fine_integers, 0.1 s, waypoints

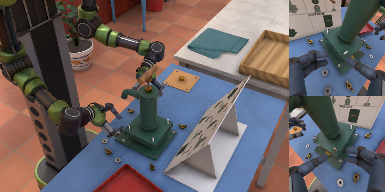R 406 -89 884, 52 57 -64, 61 -77 -19, 40, tips 0 -29 129, 12 28 131, -12 28 130. L 417 105 873, 55 -58 -60, -63 -76 15, 40, tips 0 29 129, 12 -28 131, -12 -28 131. Base. Camera 953 -737 1737, -43 64 -64, 84 55 -1
40575,-8935,88386,-23975,-7232,-10130,3950,0,-2869,12920,1152,2821,13090,-1152,2761,13041,41737,10501,87319,23621,-7588,10907,3990,0,2921,12936,1152,-2761,13061,-1151,-2798,13085,0,0,0

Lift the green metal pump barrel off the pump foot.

41725,-8043,89765,-22798,-7875,-11073,3961,0,-2858,12926,1152,2790,13079,-1152,2771,13032,42533,9881,88235,22412,-8179,11897,3907,0,2838,12957,1151,-2771,13052,-1151,-2808,13075,-41,-3,0
